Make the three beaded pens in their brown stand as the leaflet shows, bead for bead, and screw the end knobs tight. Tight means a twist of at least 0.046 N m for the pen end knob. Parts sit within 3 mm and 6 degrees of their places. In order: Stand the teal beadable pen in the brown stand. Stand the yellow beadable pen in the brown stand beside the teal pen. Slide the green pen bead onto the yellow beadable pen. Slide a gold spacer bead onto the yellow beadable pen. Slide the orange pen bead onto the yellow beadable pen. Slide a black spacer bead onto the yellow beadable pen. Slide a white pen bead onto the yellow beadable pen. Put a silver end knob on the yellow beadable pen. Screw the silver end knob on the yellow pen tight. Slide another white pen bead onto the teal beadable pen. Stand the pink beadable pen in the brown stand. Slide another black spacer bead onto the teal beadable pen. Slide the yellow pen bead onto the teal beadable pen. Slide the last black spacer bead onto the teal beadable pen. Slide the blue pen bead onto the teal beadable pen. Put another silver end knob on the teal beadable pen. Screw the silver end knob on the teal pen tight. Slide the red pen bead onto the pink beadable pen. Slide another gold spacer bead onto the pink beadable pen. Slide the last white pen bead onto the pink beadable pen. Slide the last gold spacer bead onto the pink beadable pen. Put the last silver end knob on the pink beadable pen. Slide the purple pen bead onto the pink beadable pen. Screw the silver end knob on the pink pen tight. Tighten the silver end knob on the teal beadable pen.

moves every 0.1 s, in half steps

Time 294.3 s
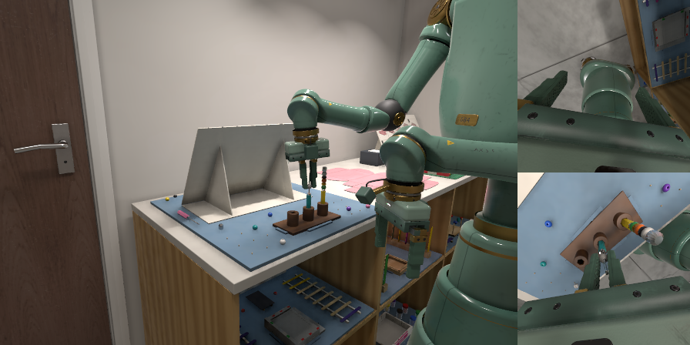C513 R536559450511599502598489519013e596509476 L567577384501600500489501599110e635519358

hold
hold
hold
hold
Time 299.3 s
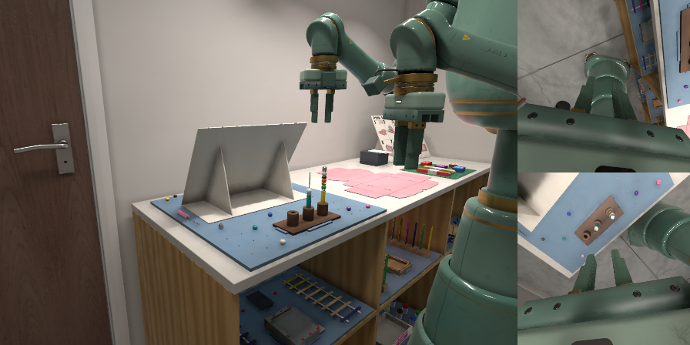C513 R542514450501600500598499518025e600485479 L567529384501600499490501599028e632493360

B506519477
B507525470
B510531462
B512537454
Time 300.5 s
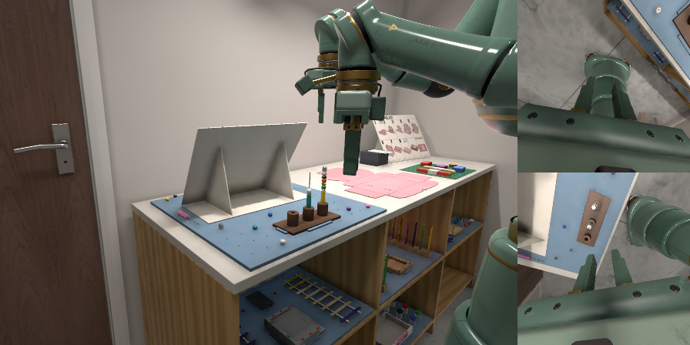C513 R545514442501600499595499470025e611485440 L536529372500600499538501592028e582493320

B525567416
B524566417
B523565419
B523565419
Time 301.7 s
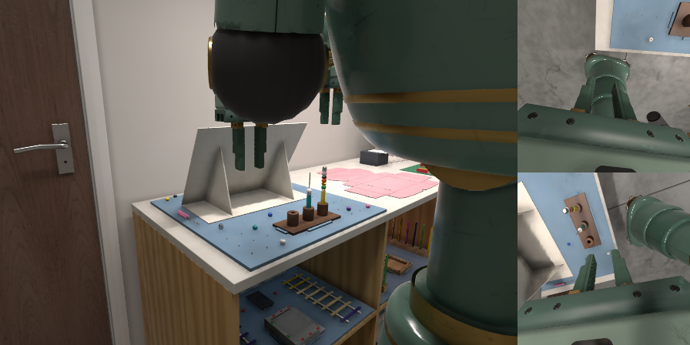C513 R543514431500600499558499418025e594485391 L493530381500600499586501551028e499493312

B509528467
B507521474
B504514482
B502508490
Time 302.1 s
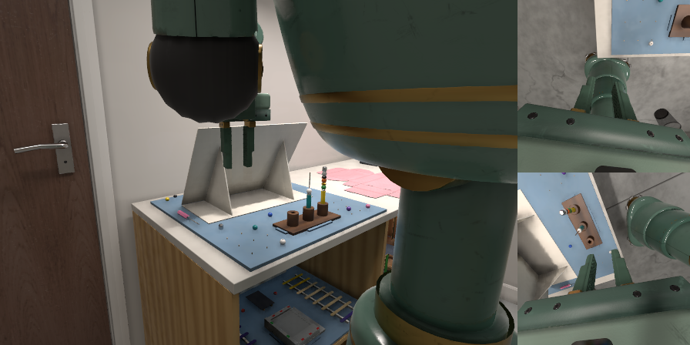C513 R542514430500600499551499414025e590485385 L488530384500600499590501544028e489493315

B500504495
B498504492
B496508485
B495514476
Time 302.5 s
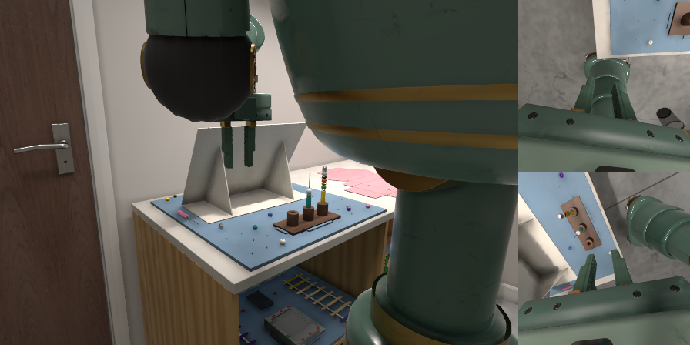C513 R543514429500600499549499413025e590485383 L489530385499600499591501542028e487493315

B493519467
B491523458
B490527450
B489531444
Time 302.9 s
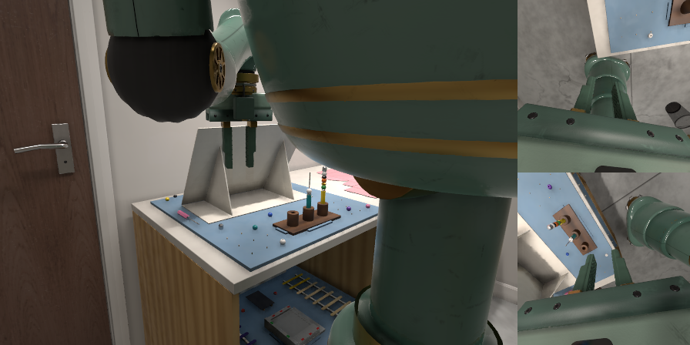C513 R549514421500600499537499407025e590485370 L489529384499600499595501530028e479493315

B487536437
B486538432
B486540428
B485543424
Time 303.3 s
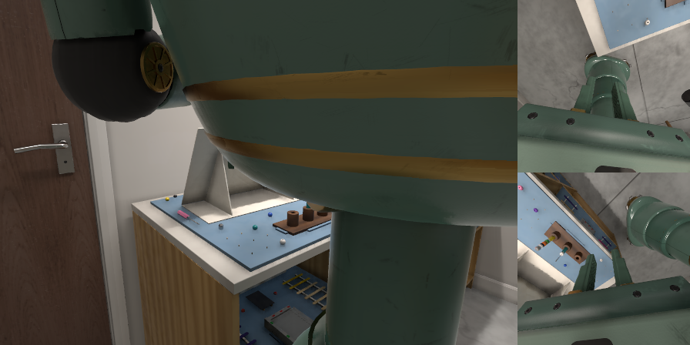C513 R557514407500600499518499402025e586485349 L491529382499600499599501510028e467493317

B485545421
B484547419
B484547418
B484547418
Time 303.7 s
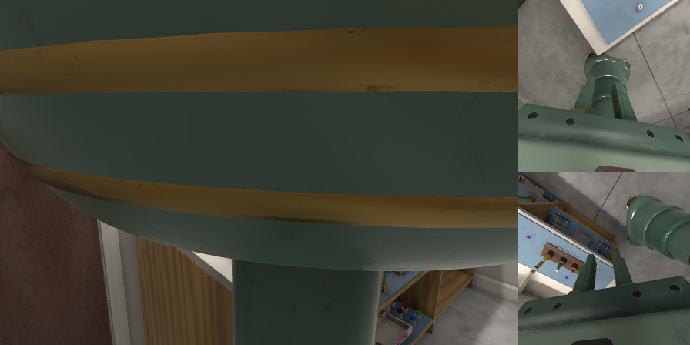C513 R561514389500600499494499400025e576485325 L491529381499600499599501486028e453493323

B485546419
B485545420
B485543424
B486540429
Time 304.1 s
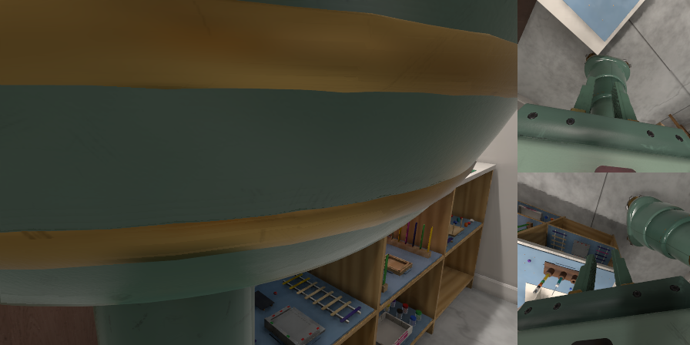C513 R562514370499600499471499404025e561485305 L492529379499600500593501463028e441493332

B487537434
B488534440
B489531446
B490527452
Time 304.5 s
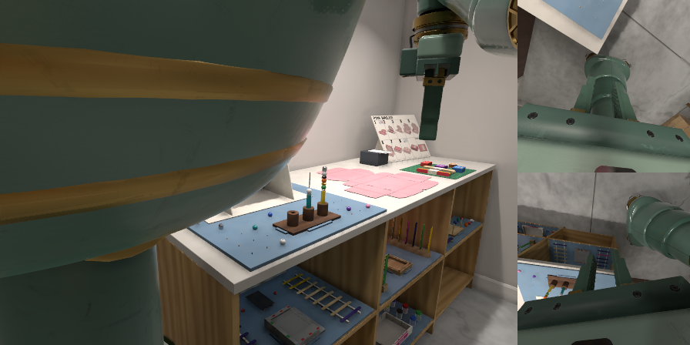C513 R559514356499600499454499411025e547485292 L492529377499600500585501447028e434493341

B491522459
B493518468
B495513477
B497508485
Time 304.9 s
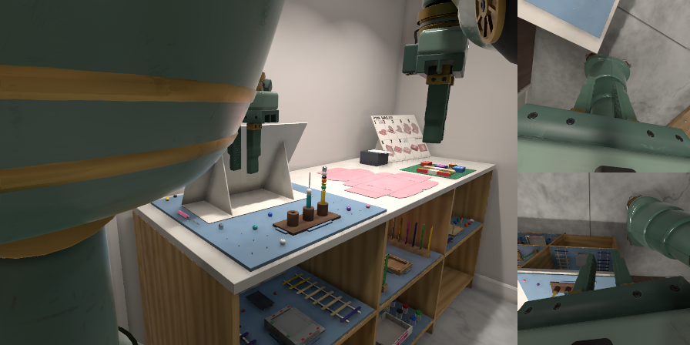C513 R557514348499600499445499417025e538485286 L492529376499600500579501438028e430493346

hold
B499503494
B498506488
B496511479
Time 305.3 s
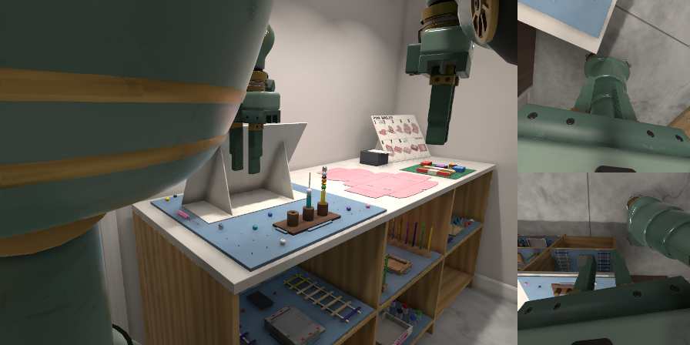C513 R557514346499600499443499418025e536485284 L493530376499600500577501436028e429493347

B494516469
B493520460
B492524451
B491527444
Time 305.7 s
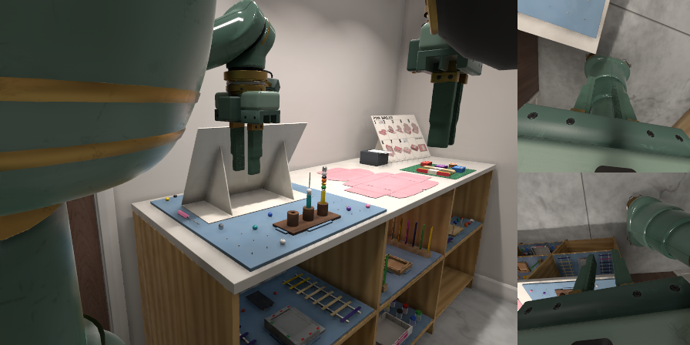C513 R554514338499600499433499425025e526485279 L493529375499600500569501428028e427493354

B491531438
B490534432
B489537427
B488539422
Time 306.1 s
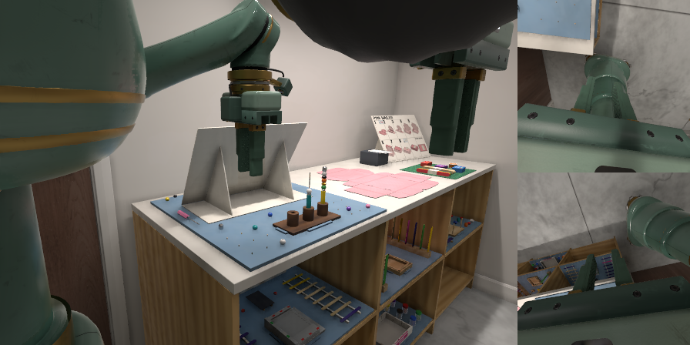C513 R547514325499600500420499440025e507485272 L495529373499600500553501415028e426493365

B488540420
B488540419
B487542416
B488542417
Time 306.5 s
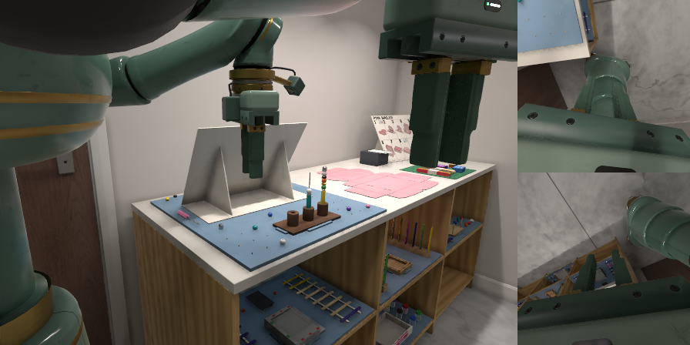C513 R535514310499600500408499461025e484485269 L497530370499600501531501405028e428493379

B488540421
B488538423
B489537426
B490535431
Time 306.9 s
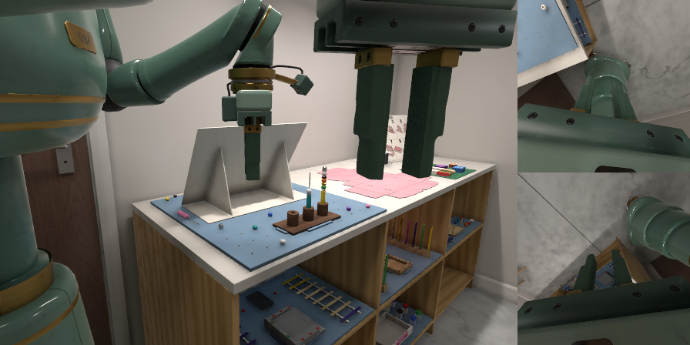C513 R520514300499600500401499484025e461485272 L497529367499600501508501400028e432493392

B490532437
B490529443
B492524450
B493520458
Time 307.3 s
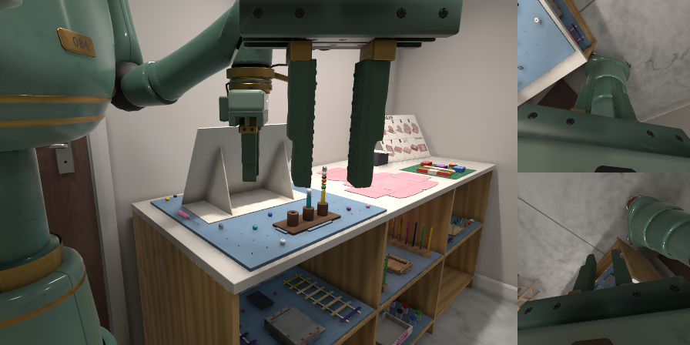C513 R508514295499600500400499501025e445485277 L497529365499600501491501400028e437493400

B494517467
B496512476
B498507485
hold
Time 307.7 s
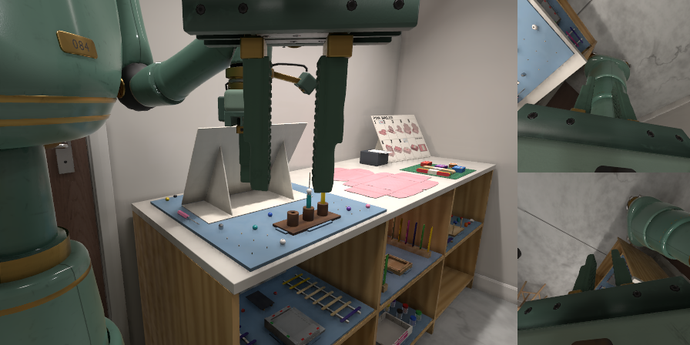C513 R503514293499600500400499509025e439485280 L497529364499600501483501401028e440493403

hold
hold
hold
hold
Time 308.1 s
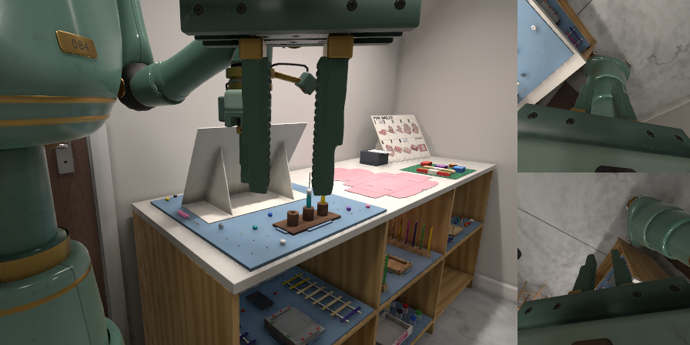C513 R503514293499600500400499509025e439485280 L497530363499600501483501401028e440493403

hold
hold
hold
hold
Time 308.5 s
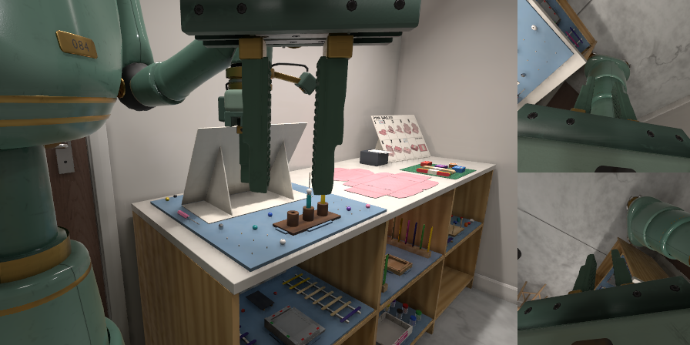C513 R503514293499600500400499509025e439485280 L497529363499600501483501401028e440493403

hold
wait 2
L494504508501502502500
L488508521501506504500
L478516540504510505500
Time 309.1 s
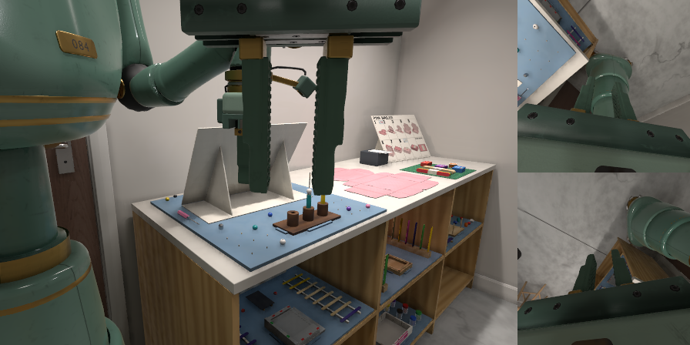C513 R503514293499600500400499509025e439485280 L496530365498600501481501402028e439493405

L468526558505514509500
L458534574506518511500
L455538584507522513500
L454538586507522514500
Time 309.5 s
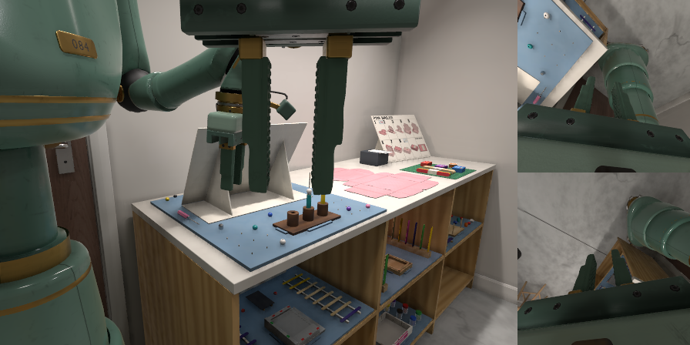C513 R503514293499600500400499509025e439485280 L486538382490599507466503406028e433494417

L454536586507522514500
L455536588507522514500
L453538589507522514500
L455538588507520513500
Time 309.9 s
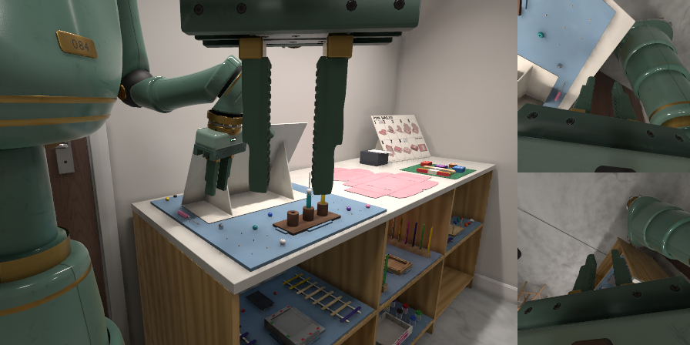C513 R503514293499600500400499509025e439485280 L477546401482597514451504413028e427492432

L455536588507520513500
L457536587507522514500
L457536583507522514500
L462532577507520513500
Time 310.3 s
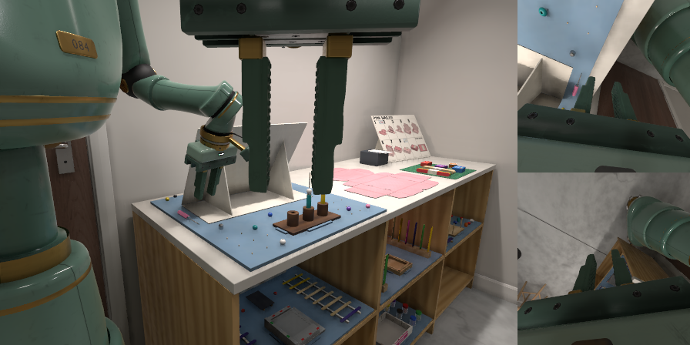C513 R503514293499600500400499509025e439485280 L467554419475594523437502422028e423486446

L466526567505516509500
L474516547503512508500
L483510529
L493504511503502501500
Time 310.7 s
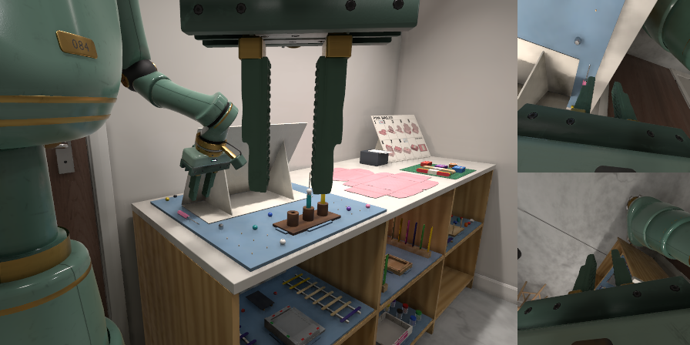C513 R503514293499600500400499509025e439485280 L463558428473593526432501427028e421482453

L497502503
L500500500500500500500
hold
hold
hold
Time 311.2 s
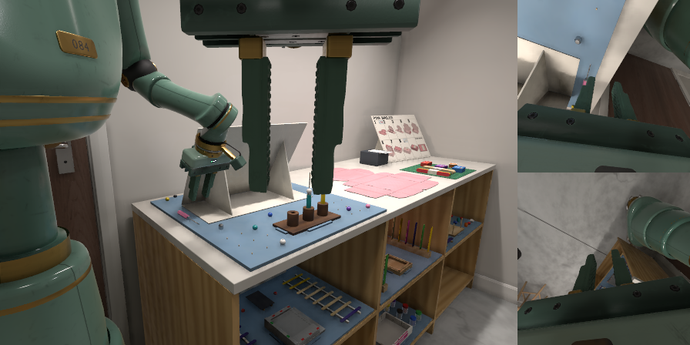C513 R503514293499600500400499509025e439485280 L463558429473592527431501427028e421482453

Le478514474
Le455526444
Le448530425
L497500499e452528419
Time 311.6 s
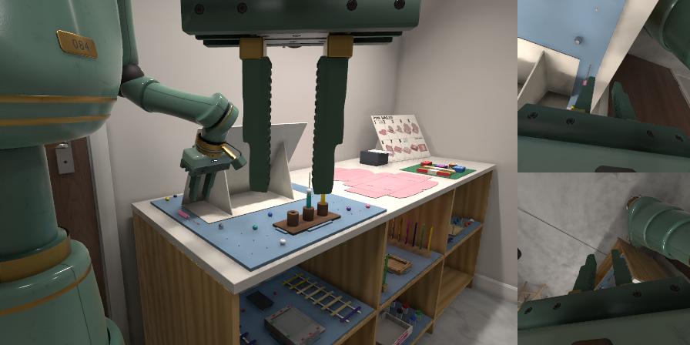C513 R503514293499600500400499509025e439485280 L463558428473593526432500427028e414486443

Le460524417
Le468520416
L500498500e475514418
Le481510417
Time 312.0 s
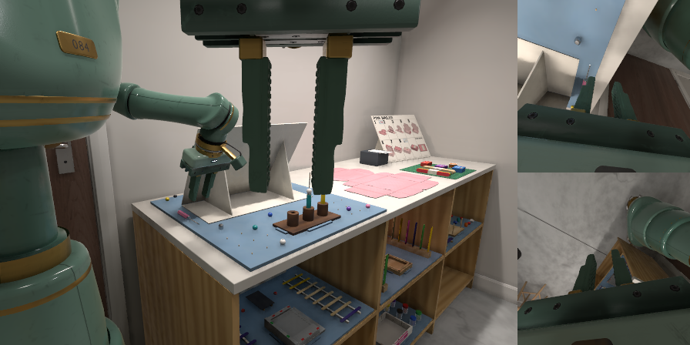C513 R503514293499600500400499509025e439485280 L463558428473593526432500427028e407491426

Le489506440
L498500501
hold
hold
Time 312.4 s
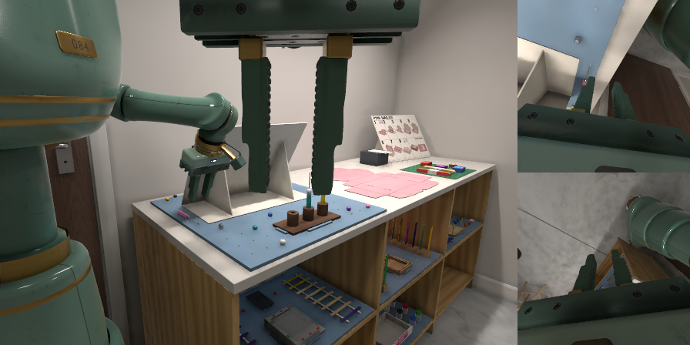C513 R503514293499600500400499509025e439485280 L463558428473592527432501427028e406491419

hold
L497502503
L493508511501502502500
L488516526503504501500
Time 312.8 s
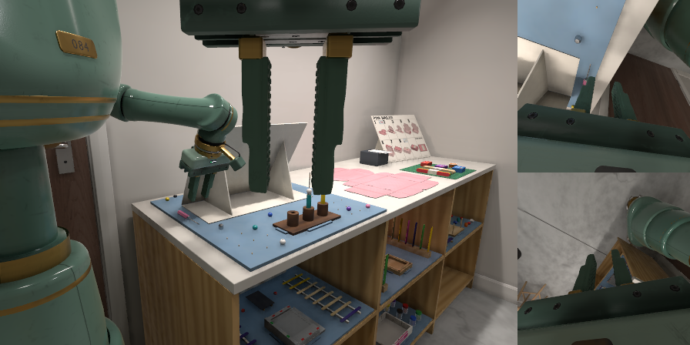C513 R503514293499600500400499509025e439485280 L462559429472592527431501427028e406491420

L482522538503504503500
L476528547503506503500
L476532551503506503500
L474534554505506502500
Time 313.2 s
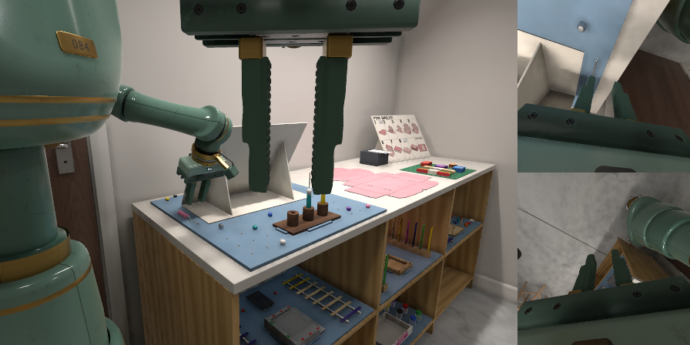C513 R503514293499600500400499509025e439485280 L458565439471591531428501430028e405490428

L474532554506506504500
L476530551505506502500
L478530546503506503500
L480528539503506503500
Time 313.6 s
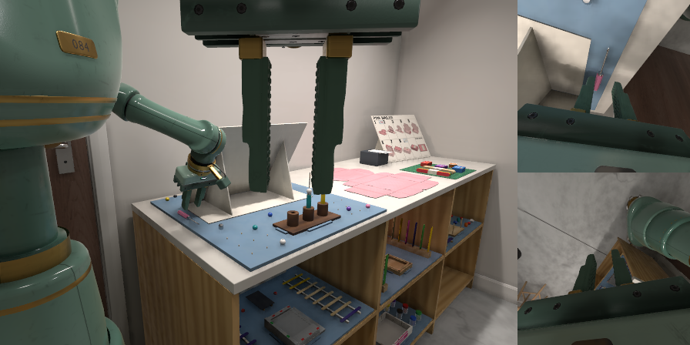C513 R503514293499600500400499509025e439485280 L452572450470589535425501434028e405487436

L482526534
L484522527503502501500
L484518521
L488514515
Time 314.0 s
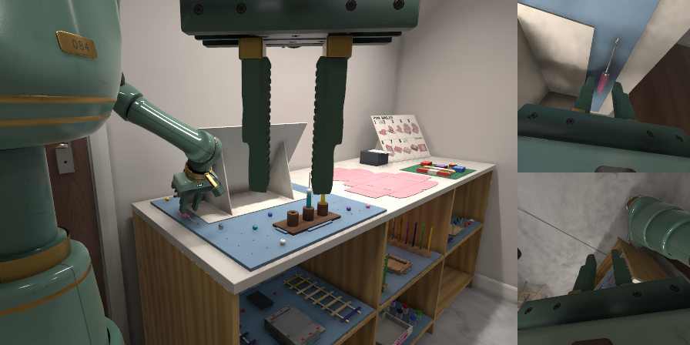C513 R503514293499600500400499509025e439485280 L449577456470588537424501435028e406486439

L491510510
L495508504
L496504501
hold
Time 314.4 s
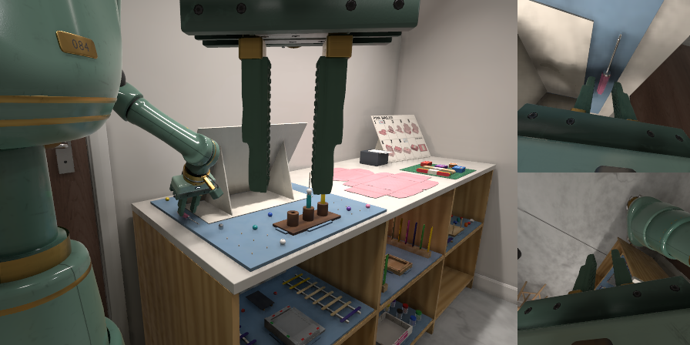C513 R503514293499600500400499509025e439485280 L448579457470588537424502435028e406486440

L500500500
L500500500
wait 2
L500502500500500500503
L499504498
L499506498498500501494
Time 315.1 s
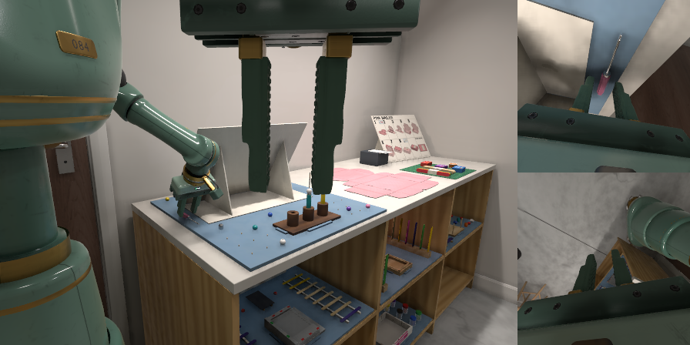C513 R503514293499600500400499509025e439485280 L448579457470588537424502435031e406486440

L497508499
L498508501
L498508501
L500506500
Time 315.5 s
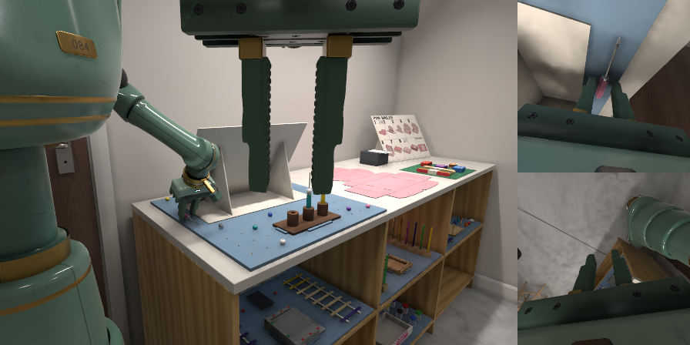C513 R503514293499600500400499509025e439485280 L447581457470588537424501435026e407486440

L500502500
hold
L500500500
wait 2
L500502500
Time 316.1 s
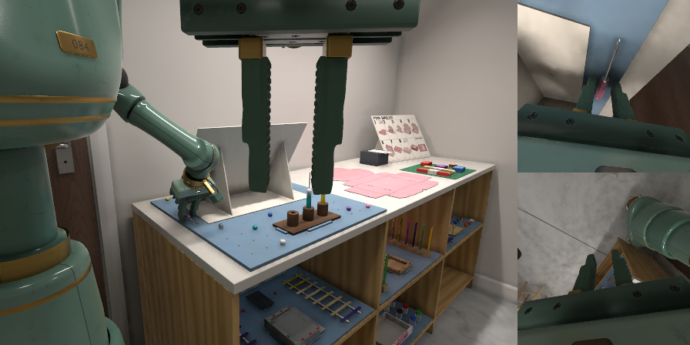C513 R503514293499600500400499509025e439485280 L447582457470588537424501435026e407486440

hold
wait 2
L500500500
L500502500
hold
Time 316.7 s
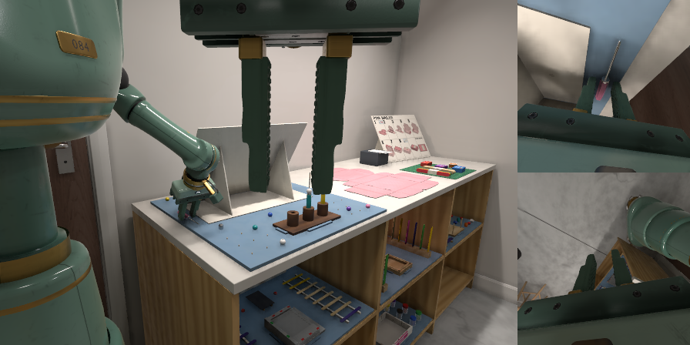C513 R503514293499600500400499509025e439485280 L447582457470588537424501435026e408487440

L500502500
hold
L500500500
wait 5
L500500500500500500503
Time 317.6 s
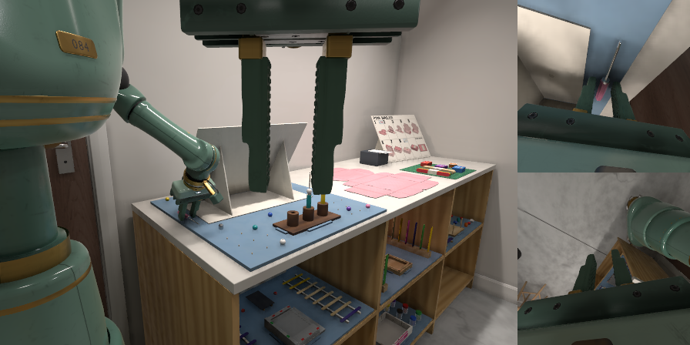C513 R503514293499600500400499509025e439485280 L447582457470588537424501435026e408487440

L500498500500500500503
L500498500500500500494
hold
L500498500500500500494
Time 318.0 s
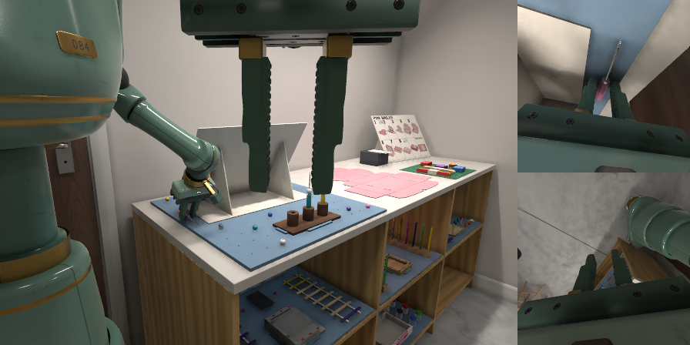C513 R503514293499600500400499509025e439485280 L448582457470588537424501435023e408487440

hold
L500500500500500500494
hold
L500500500500500500496
hold
L500500500500500500496
hold
L500500500500500500504
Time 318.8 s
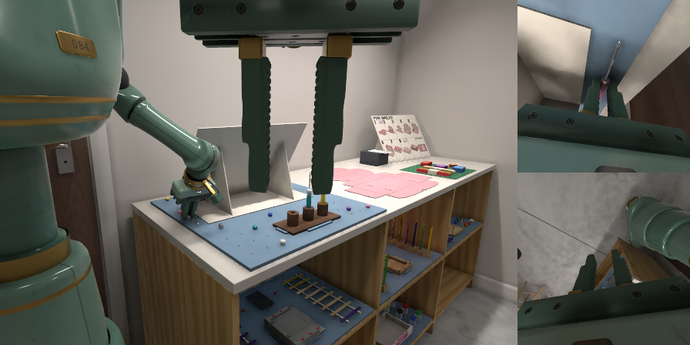C513 R503514293499600500400499509025e439485280 L448582457470588537424501435013e408487440

hold
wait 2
Le502496512
Le511488532
L500500500e520482546
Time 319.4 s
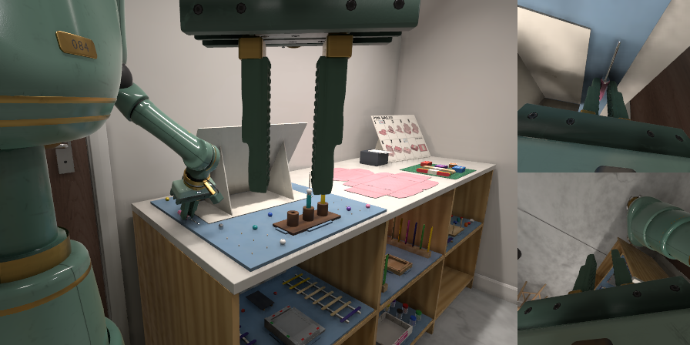C513 R503514293499600500400499509025e439485280 L448582457470588537424501435013e409486443

Le526480550
Le529480547
Le529482541
L499496498
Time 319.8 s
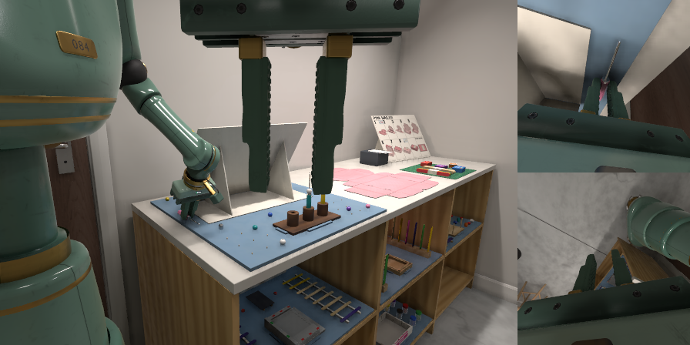C513 R503514293499600500400499509025e439485280 L448582457470588537424501435013e415482452

L501490496
L502480493
L504472488499498498500
L509470482499494496500
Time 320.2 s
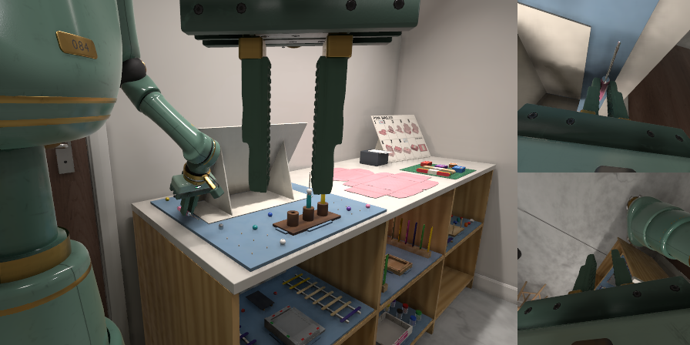C513 R503514293499600500400499509025e439485280 L448577455470588536425501434013e414480454

L512470479496490495500
L518470472495482491500
L523472469493476487500
L527476463490472484500
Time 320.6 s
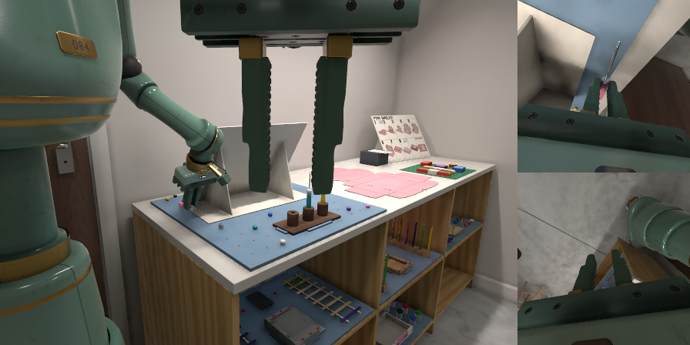C513 R503514293499600500400499509025e439485280 L453571449473592528435504424013e411480454

L529478462490470482500
L528476460490470482500
L528476460490470482500
L531476461489470481500
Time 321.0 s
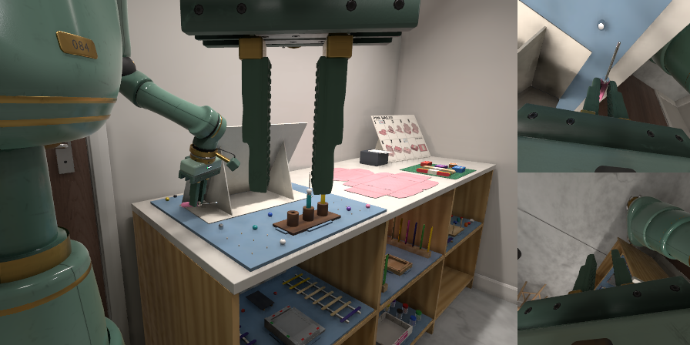C513 R503514293499600500400499509025e439485280 L459566441480597515455505411013e408480453

L530478460489470481500
L531478461490470482500
L533478467491470482500
L536480470493472479500
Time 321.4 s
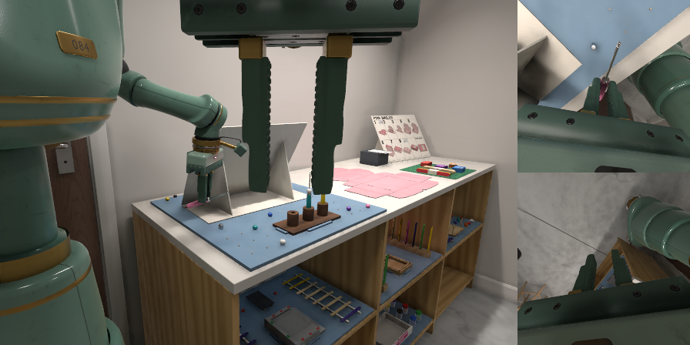C513 R503514293499600500400499509025e439485280 L466561433492600505477503403013e405481449

L540484475496474476500
L543486485499476473500
L545490495503478471500
L546492503506478470500
